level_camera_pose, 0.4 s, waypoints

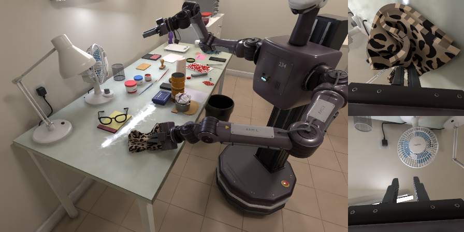R -147 276 1074, -94 34 0, 0 0 -100, 30. L -95 591 616, -79 50 36, 13 71 -69, 6. Camera 631, 0 60 80, 100 -1 0
R463569518406534500500500400030 L476648404421550536513571431006

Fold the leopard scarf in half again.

L478648402421551535514570430006
